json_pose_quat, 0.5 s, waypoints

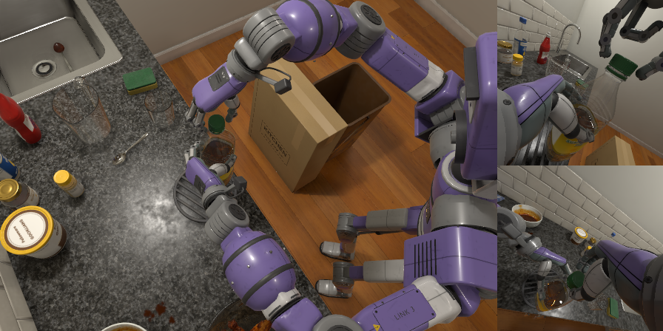R 613 -5 308, 0 0 -100, 84 54 0, 43, tips 15 17 125, 23 76 126, 6 75 126, -10 40 66. L 615 4 181, -15 -85 -50, -99 17 0, 71, tips 15 -2 125, 20 -87 125, 4 -87 125, -13 -86 122. Camera 505 378 947, 3 -42 -91, -98 -20 6
{"right": {"position": [0.613, -0.005, 0.308], "rotation": [0.001, 0.480, 0.877, 0.000], "gripper": 0.043, "thumb": [0.015, 0.017, 0.125], "index": [0.023, 0.076, 0.126], "middle": [0.006, 0.075, 0.126], "ring": [-0.010, 0.040, 0.066]}, "left": {"position": [0.615, 0.004, 0.181], "rotation": [0.382, 0.557, -0.663, 0.323], "gripper": 0.071, "thumb": [0.015, -0.002, 0.125], "index": [0.020, -0.087, 0.125], "middle": [0.004, -0.087, 0.125], "ring": [-0.013, -0.086, 0.122]}}

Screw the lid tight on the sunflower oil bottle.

{"right": {"rotation": [0.001, 0.478, 0.878, 0.000], "gripper": 0.015, "thumb": [0.017, 0.043, 0.118], "index": [0.022, 0.059, 0.123], "middle": [0.006, 0.058, 0.122], "ring": [-0.010, 0.040, 0.064]}, "left": {"position": [0.614, 0.004, 0.182], "rotation": [0.381, 0.557, -0.663, 0.323], "gripper": 0.056, "thumb": [0.018, -0.040, 0.120], "index": [0.021, -0.065, 0.123], "middle": [0.005, -0.076, 0.125], "ring": [-0.013, -0.081, 0.121]}}
